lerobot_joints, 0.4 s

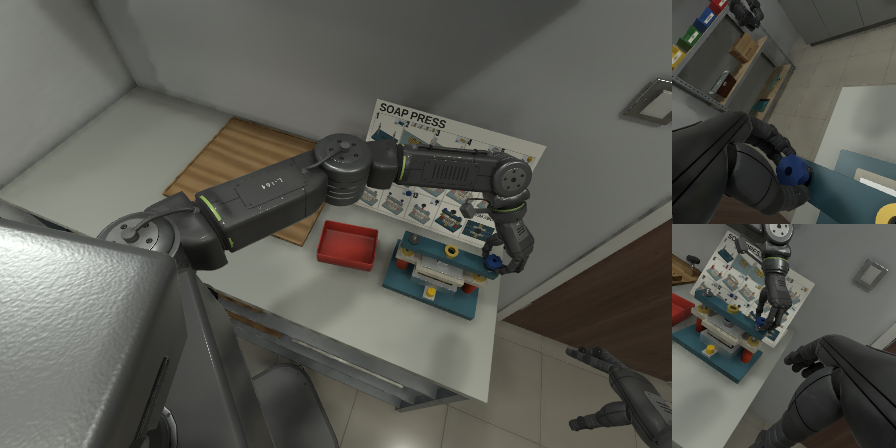R joints 62 54 -47 98 94 -68 -4, 542 -190 250, -10 27 -96, 72 68 12, 81, tips 13 -10 103, 18 89 104, 3 90 105, -11 90 102, -24 88 86. L joints 86 13 -90 44 118 -66 -60, 645 34 174, 0 1 -100, -12 99 1, 27, tips 15 -18 105, 21 -59 106, 6 -58 106, -8 -33 50, -18 -33 45. Torso joints 789. Base. Camera 187 -57 753, 29 47 -83, 88 -47 4
{"right_j1.pos": 61.6, "right_j2.pos": 54.1, "right_j3.pos": -47.4, "right_j4.pos": 98.3, "right_j5.pos": 94.4, "right_j6.pos": -68.2, "right_j7.pos": -4.2, "right_grip.pos": 100, "right_thumb_x.pos": 12.6, "right_thumb_y.pos": -10.3, "right_thumb_z.pos": 103.3, "right_index_x.pos": 17.7, "right_index_y.pos": 89.0, "right_index_z.pos": 104.3, "right_middle_x.pos": 3.3, "right_middle_y.pos": 89.5, "right_middle_z.pos": 105.3, "right_ring_x.pos": -10.5, "right_ring_y.pos": 89.9, "right_ring_z.pos": 102.2, "right_little_x.pos": -23.6, "right_little_y.pos": 87.9, "right_little_z.pos": 85.7, "left_j1.pos": 86.3, "left_j2.pos": 13.4, "left_j3.pos": -89.5, "left_j4.pos": 43.7, "left_j5.pos": 118.5, "left_j6.pos": -66.1, "left_j7.pos": -60.3, "left_grip.pos": 34, "left_thumb_x.pos": 14.7, "left_thumb_y.pos": -18.3, "left_thumb_z.pos": 104.7, "left_index_x.pos": 21.0, "left_index_y.pos": -58.6, "left_index_z.pos": 105.9, "left_middle_x.pos": 5.6, "left_middle_y.pos": -57.6, "left_middle_z.pos": 105.5, "left_ring_x.pos": -7.7, "left_ring_y.pos": -33.3, "left_ring_z.pos": 50.3, "left_little_x.pos": -17.6, "left_little_y.pos": -32.8, "left_little_z.pos": 45.3, "t1.pos": 789.4, "forward.pos": 0.0, "left.pos": 0.0, "turn_left.pos": 0.0}

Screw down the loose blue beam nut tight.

{"right_j1.pos": 61.7, "right_j2.pos": 54.1, "right_j3.pos": -47.3, "right_j4.pos": 98.2, "right_j5.pos": 94.6, "right_j6.pos": -68.4, "right_j7.pos": -4.2, "right_grip.pos": 100, "right_thumb_x.pos": 12.5, "right_thumb_y.pos": -10.3, "right_thumb_z.pos": 103.3, "right_index_x.pos": 17.8, "right_index_y.pos": 89.0, "right_index_z.pos": 104.3, "right_middle_x.pos": 3.3, "right_middle_y.pos": 89.5, "right_middle_z.pos": 105.3, "right_ring_x.pos": -10.6, "right_ring_y.pos": 89.9, "right_ring_z.pos": 102.2, "right_little_x.pos": -23.7, "right_little_y.pos": 87.8, "right_little_z.pos": 85.8, "left_j1.pos": 97.3, "left_j2.pos": 22.0, "left_j3.pos": -109.4, "left_j4.pos": 71.9, "left_j5.pos": 97.7, "left_j6.pos": -39.8, "left_j7.pos": 6.1, "left_grip.pos": 44, "left_thumb_x.pos": 12.4, "left_thumb_y.pos": -13.7, "left_thumb_z.pos": 104.6, "left_index_x.pos": 20.7, "left_index_y.pos": -64.8, "left_index_z.pos": 105.9, "left_middle_x.pos": 5.6, "left_middle_y.pos": -64.3, "left_middle_z.pos": 105.5, "left_ring_x.pos": -7.7, "left_ring_y.pos": -33.3, "left_ring_z.pos": 51.4, "left_little_x.pos": -17.5, "left_little_y.pos": -32.9, "left_little_z.pos": 46.0, "t1.pos": 787.5, "forward.pos": 0.0, "left.pos": 0.1, "turn_left.pos": 0.0}
